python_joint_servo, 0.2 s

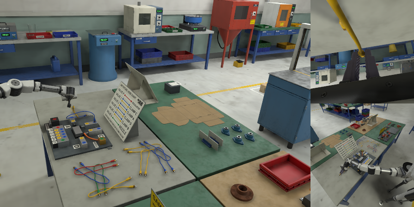R joints -47 95 121 44 -62 -75 75, 839 501 90, -4 78 -62, -99 -9 -6, 13. Torso joints 631. Base. Camera 759 -1545 1003, 34 84 -43, 93 -35 5
arm.servo_j([-0.824, 1.649, 2.109, 0.770, -1.084, -1.306, 1.313])
arm.gripper.move(0.013)
torso.move(0.631)
base.move(0.000, 0.000, 0.000)

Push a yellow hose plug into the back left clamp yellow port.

arm.servo_j([-0.842, 1.710, 2.087, 0.867, -1.116, -1.341, 1.137])
arm.gripper.move(0.000)
torso.move(0.634)
